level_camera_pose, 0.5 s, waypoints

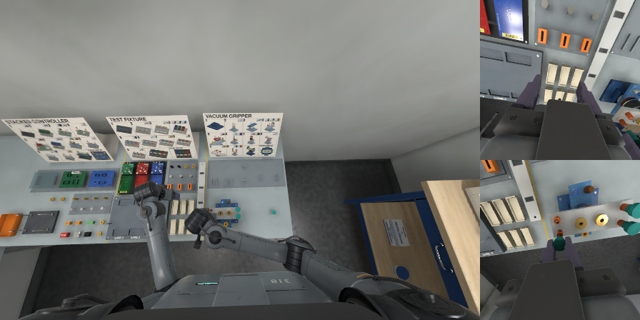R -145 800 -27, 0 100 0, 100 0 4, 21. L -353 825 76, 0 100 0, 100 0 3, 71. Base. Camera 980, 0 95 31, 100 0 0
R464700243500600500600500504021 L412706269500600500600500503071 B500500500

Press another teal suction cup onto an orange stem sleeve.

R464702244500600500600500503012
